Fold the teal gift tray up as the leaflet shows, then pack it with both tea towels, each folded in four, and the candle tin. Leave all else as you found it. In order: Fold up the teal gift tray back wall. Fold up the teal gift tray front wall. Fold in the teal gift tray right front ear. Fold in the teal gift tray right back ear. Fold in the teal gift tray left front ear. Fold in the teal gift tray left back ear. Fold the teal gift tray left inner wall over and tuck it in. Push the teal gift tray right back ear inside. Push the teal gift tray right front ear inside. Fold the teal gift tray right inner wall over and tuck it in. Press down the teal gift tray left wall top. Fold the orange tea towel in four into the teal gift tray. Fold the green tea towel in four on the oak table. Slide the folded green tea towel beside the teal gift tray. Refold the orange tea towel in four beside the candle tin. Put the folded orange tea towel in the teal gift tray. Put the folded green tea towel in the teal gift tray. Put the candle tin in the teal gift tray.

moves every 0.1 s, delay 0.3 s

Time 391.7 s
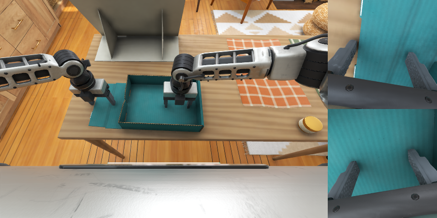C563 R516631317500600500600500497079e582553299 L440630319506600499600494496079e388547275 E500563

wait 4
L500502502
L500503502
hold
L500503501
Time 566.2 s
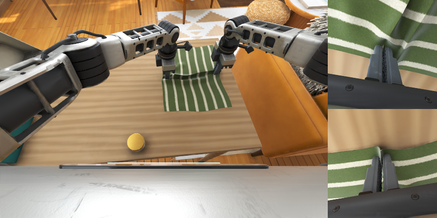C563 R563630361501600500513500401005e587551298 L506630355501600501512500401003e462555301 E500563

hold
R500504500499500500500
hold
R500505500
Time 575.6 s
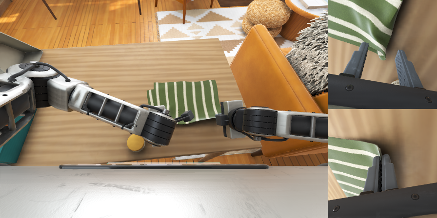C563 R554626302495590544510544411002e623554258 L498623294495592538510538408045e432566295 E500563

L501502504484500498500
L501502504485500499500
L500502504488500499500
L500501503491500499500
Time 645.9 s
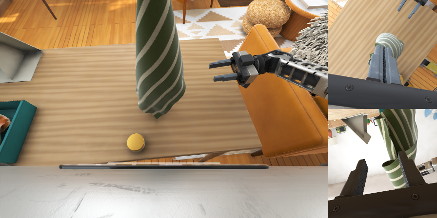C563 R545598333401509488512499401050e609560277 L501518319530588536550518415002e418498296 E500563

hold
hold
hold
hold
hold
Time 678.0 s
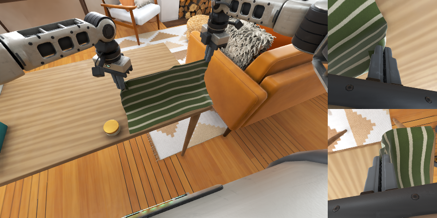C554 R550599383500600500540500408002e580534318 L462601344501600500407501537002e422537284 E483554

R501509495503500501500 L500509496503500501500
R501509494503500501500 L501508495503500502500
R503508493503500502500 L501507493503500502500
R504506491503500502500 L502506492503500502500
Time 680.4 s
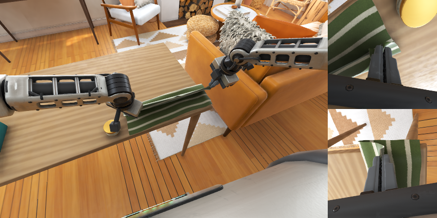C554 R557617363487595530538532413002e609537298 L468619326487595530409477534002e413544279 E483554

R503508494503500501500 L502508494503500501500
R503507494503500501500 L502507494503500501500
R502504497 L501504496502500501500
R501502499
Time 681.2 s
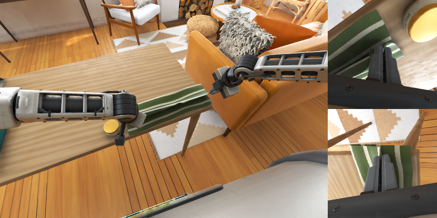C554 R558623358484592537536540416002e613539294 L469624321484592537409472532002e414547278 E483554

hold
R500504497502500501500 L500504496502500501500
R501508494504500502500 L500507493504500502500
R501509491505500502500 L500509491504500502500
R501509491505500502500 L500508491504500502500
R501510493504500502500 L501508493505500502500
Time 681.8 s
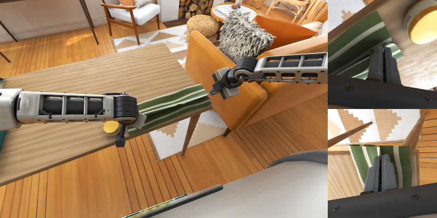C554 R558624358483591538536542417002e613539294 L469625320484591539410471531002e415548278 E483554

R502509495504500501500 L501508494504500502500
R502506497 L500505497502500502500
hold
R500500500
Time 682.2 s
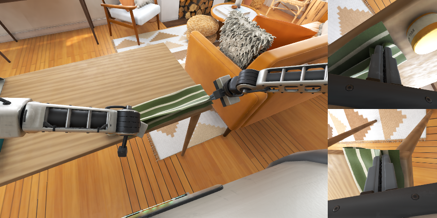C554 R559629354481588544535548420002e615540291 L470629317481588545411466529002e415551278 E483554

hold
R500500500501500501514 L500500500500500500515
R500499500501500501513 L500499499500500500513
R500499500500500500520 L500499499500500500513
R500498499 L500498499
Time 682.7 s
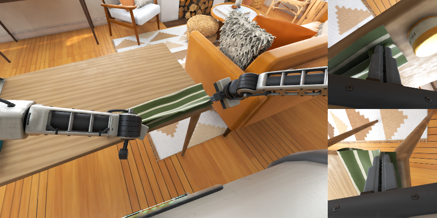C554 R559629354481587546535549420002e615541290 L470630317480587546411465529002e416552278 E483554

R501497498 L501497498
R503495495 L502495494
R506492492 L501492490
R511487488498500499500 L501487485499500499500
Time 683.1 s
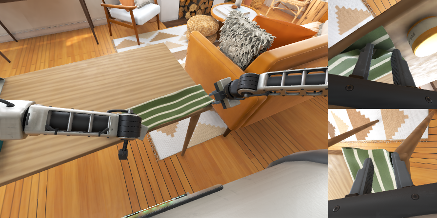C554 R559629353480587546534550421030e615541290 L470629316480587546411465529030e416552278 E483554

R514482487496501499510 L501482480496499498500
R517477490492505499500 L499475477492497496500
R518475494488508499509 L495470478490495494500
R512483498489508501500 L494477484493495494500
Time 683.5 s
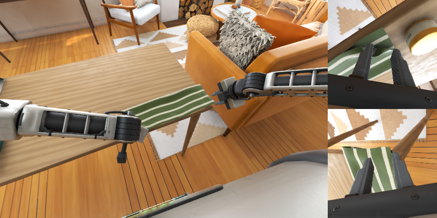C554 R562625350481587545535549420030e618538286 L470626312481587545411465529030e414550277 E483554

R506493502492507503504 L493486490496495496500
R505498505492509504500 L491489491496494497500
R505497506490511505504 L488486489495493496500
R505496506490512506500 L487484488496492496500
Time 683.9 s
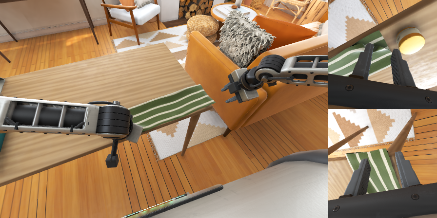C554 R568616347485593534527537411041e622534281 L469615303485593534407475527030e408545275 E483554

R506496506490513507504 L487485488496492496500
R506496506490513507500 L487485488495492496500
R506495506490513506503 L487485488495492496500
R505495506489513506500 L487485488496492496500
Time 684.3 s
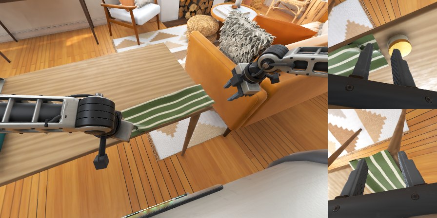C554 R571615349482595524510526404049e620534283 L464609299488595527403482519030e401542271 E483554

R505495506489512507503 L486486489496492496500
R504496507490512506500 L484486489496492496500
R503498507490513505500 L481487489496492497500
R501500507490513504500 L478488490496491498500
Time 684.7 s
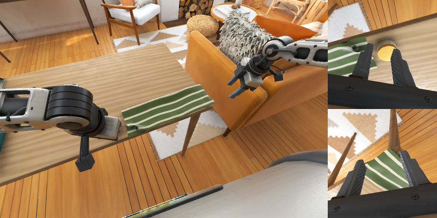C554 R573613352476596513488510401056e619534286 L458602293491598520401489508030e394538264 E483554

R499502507489513504503e490501514 L477489490496491498500
R498503507489513503500 L477489490497491498500
R497503508489513502500 L476489490497491498500
R497504507489513502500 L476490490497491498500
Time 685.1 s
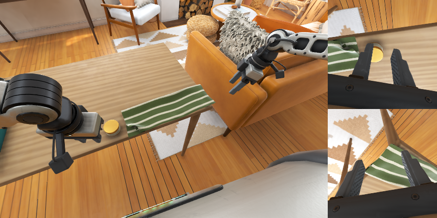C554 R574612355469595503470493405059e616535290 L450596289494599513400494495030e386535255 E483554

R497503508489513503503 L476490490497490498500
R497503508489514503500 L476489489496490498500
R496503508489514502500 L476489490496491498500
R496503508489513502500 L476490490497491498500
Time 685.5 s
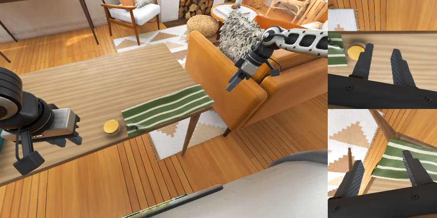C554 R573613358465593493452476415062e611537297 L440592284496600508402497482030e380532243 E483554

R496503509489513503500 L478490490497491498500
R496503509489513503500 L482491492497493498500
R496503509489513502504 L487494495498495499500
R497503509489513502500 L493497497
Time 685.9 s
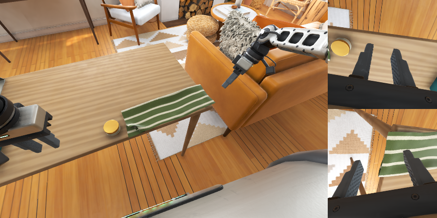C554 R572614362459590485438461432065e604540303 L429587280498600503405499468030e376530230 E483554

R497503508490513502500
R497503507492510502500 L500500500500500500500
R497502505494507501500
R498501503496504500500
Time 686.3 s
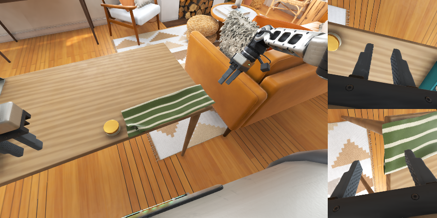C554 R570616366452585479428448454069e595545309 L423584277500600500408500461030e375529224 E483554

R500500501
R500500500500500500500
hold
L501501500500500500505
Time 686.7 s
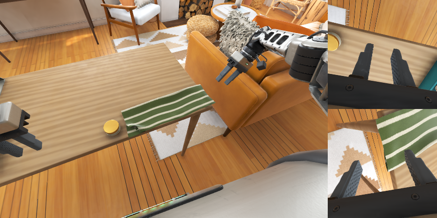C554 R569616368448582477425443468069e585548313 L423584277500600500408500461030e375529223 E483554

L508505503503500501500
L517509507506500502500e502499516
L527514512508500504500e505501529
L534518516511500505500e510508540
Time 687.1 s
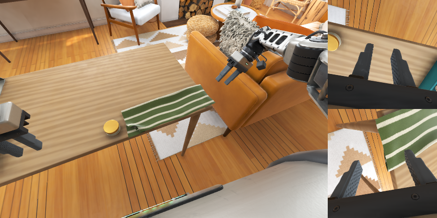C554 R569616368448582477425443468069e585548313 L424584277500600500408500461035e375529224 E483554

L538520516513500505500
L538520515513500505506
L537521516513500506500
L536522517513500506500
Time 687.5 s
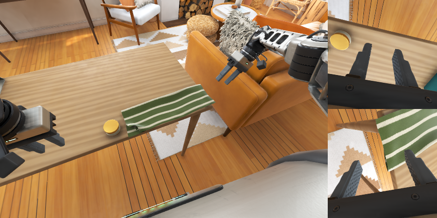C554 R569616368448582477425443468069e585548313 L434590282495599512408500461035e377530235 E483554

L533524518514500505500
L531526518515500505505
L530528518515500506500
L529528518515500506503
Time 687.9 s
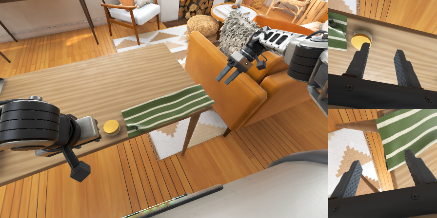C554 R569616368448582477425443468069e585548313 L450600289486594531408499461041e388539257 E483554

L529528518515500506500
L528526517514500506500
L523521514512500505500
L517515510508500504500
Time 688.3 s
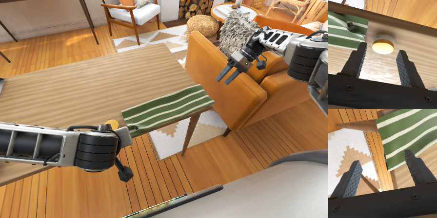C554 R569616368448582477425443468069e585548313 L464611297479584550408500460049e405552270 E483554

L509508505504500502500
L502503502502500501504
L499501500
hold
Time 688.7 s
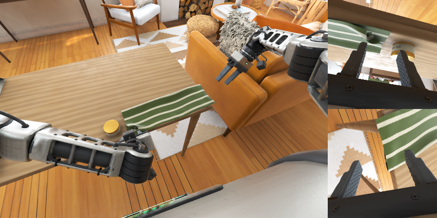C554 R569616368448582477425443468069e585548313 L474621303472572564408500460049e420561275 E483554

L500499500499501499497
hold
L499500500500500500500
hold
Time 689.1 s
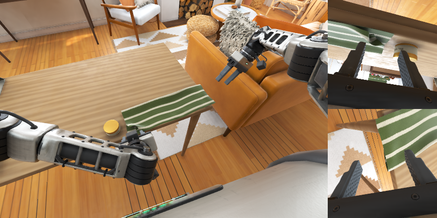C554 R569616368448582477425443468069e585548313 L475622303472570565408500460053e422562276 E483554

hold
hold
hold
hold
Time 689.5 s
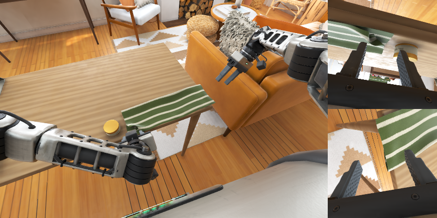C554 R569616368448582477425443468069e585548313 L475621303472571565408500461050e421562276 E483554

L500500501
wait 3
R500499500
Re506499499 Le500500502
Re510501498 Le499503503
R501500500e511504497 L500499500e498506503
Re511505497 Le498508503
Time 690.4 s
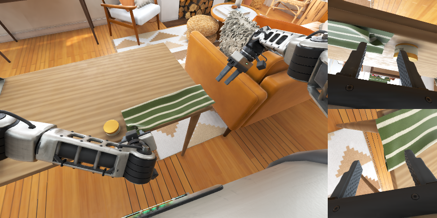C554 R569616368448582477425443468069e585548313 L475621303472571565408500461050e421562276 E483554

R500499500e511506496 Le498510503
Re511508496 Le498511503
Re509509497 Le498511503
Re508508497 Le499510502
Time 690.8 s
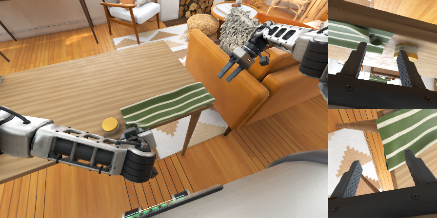C554 R569611368448582477425443468069e590544312 L475616304473571565408500461050e420559277 E483554

R500500500e506508498 L500500500e499509502
Re504507498 Le499507502
R500501500 L500501500
Re502502499 Le500503501
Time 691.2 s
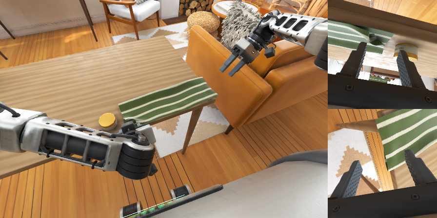C554 R569603368448582477424443468069e594539311 L475608303473571565408500461050e419556278 E483554

hold
hold
hold
hold
